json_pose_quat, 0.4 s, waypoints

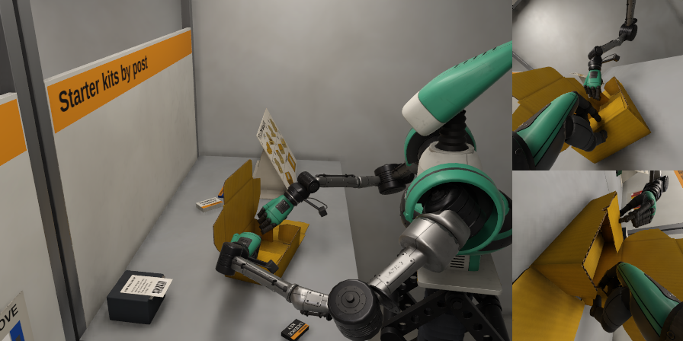R 539 -127 41, 60 -15 -79, 24 97 0, 0, tips 17 36 106, 19 50 107, 6 45 62, -10 43 56, -22 42 51. L 505 98 79, 8 -49 -87, 5 87 -49, 9, tips 15 -29 124, 15 -63 125, 7 -44 67, -10 -40 60, -21 -40 55. Base. Camera 190 1163 809, 26 -89 -38, -96 -28 0
{"right": {"position": [0.539, -0.127, 0.041], "rotation": [0.325, 0.116, 0.938, -0.042], "gripper": 0.000, "thumb": [0.017, 0.036, 0.106], "index": [0.019, 0.050, 0.107], "middle": [0.006, 0.045, 0.062], "ring": [-0.010, 0.043, 0.056], "little": [-0.022, 0.042, 0.051]}, "left": {"position": [0.505, 0.098, 0.079], "rotation": [0.044, 0.016, 0.966, -0.254], "gripper": 0.009, "thumb": [0.015, -0.029, 0.124], "index": [0.015, -0.063, 0.125], "middle": [0.007, -0.044, 0.067], "ring": [-0.010, -0.040, 0.060], "little": [-0.021, -0.040, 0.055]}, "base": [0.000, 0.000, 0.000]}

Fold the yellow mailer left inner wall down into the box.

{"right": {"position": [0.539, -0.128, 0.039], "rotation": [0.324, 0.116, 0.938, -0.042], "thumb": [0.018, 0.054, 0.094], "index": [0.024, 0.035, 0.095], "ring": [-0.011, 0.042, 0.056], "little": [-0.021, 0.041, 0.051]}, "left": {"position": [0.505, 0.094, 0.075], "rotation": [0.049, 0.009, 0.982, -0.181], "gripper": 0.008, "thumb": [0.015, -0.031, 0.124], "middle": [0.007, -0.044, 0.070], "ring": [-0.010, -0.041, 0.062], "little": [-0.021, -0.040, 0.057]}}
